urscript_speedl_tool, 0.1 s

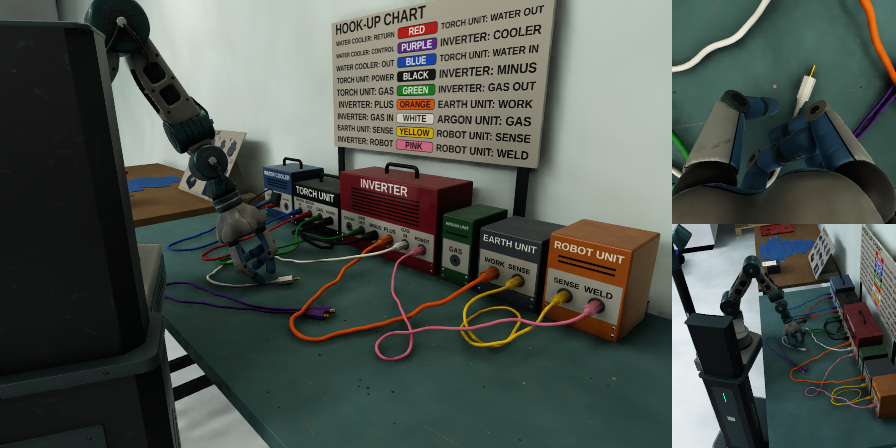R -166 367 887, 39 92 -3, -37 12 -92, 25, tips 0 -23 157, -12 0 129, 0 22 157, 23 0 97. Base. Camera 391, -1 28 96, 100 2 0

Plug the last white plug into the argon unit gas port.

speedl(in_tool([0.000, 0.000, 0.000, 0.00, 0.00, 0.00]), a=5)
rq_move(214)
set_thumb([0.000, 0.000, 0.000])
set_index([0.000, 0.000, 0.000])
set_middle([0.000, 0.000, 0.000])
set_ring([0.000, 0.000, 0.000])
set_base([0.000, 0.000, 0.00])
